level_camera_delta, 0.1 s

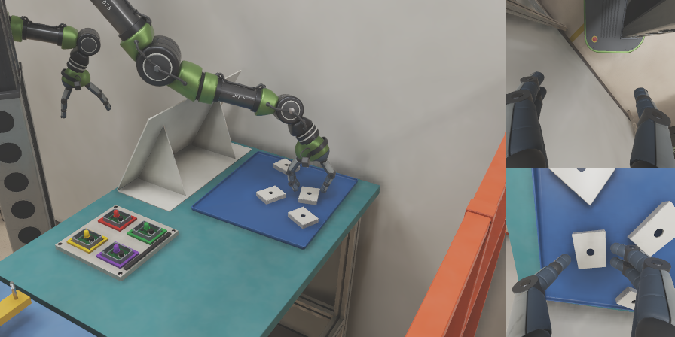R 162 792 1263, 0 100 0, -97 0 24, 58, tips 0 -38 145, 12 37 147, -12 37 146. L -560 750 1673, 12 99 3, -96 12 -25, 126, tips 0 75 145, 12 -74 147, -12 -74 147. Base. Camera 1695, 0 50 86, 100 -1 0

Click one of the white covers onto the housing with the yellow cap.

R499511500t500500500i500500500m500500500 L500500500 B500500500
